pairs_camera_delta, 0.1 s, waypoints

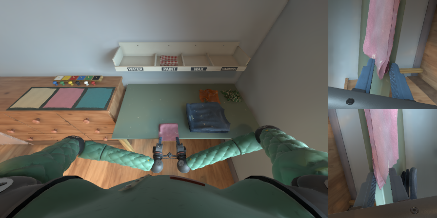R 109 251 885, -10 -58 80, -9 -80 -59, 24. L -28 251 885, 10 -58 81, -10 80 59, 27. Base. Head 0 52. Camera 1622, 0 -61 -79

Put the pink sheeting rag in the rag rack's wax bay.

R: position x=+0 y=-1 z=-1 rotation rx=+0.0 ry=-0.3 rz=+0.2 grip=-2 | L: position x=+1 y=-1 z=-2 rotation rx=+0.1 ry=+0.0 rz=-0.1 grip=-1 | base forward=+0 left=+0 turn_left=+0.0
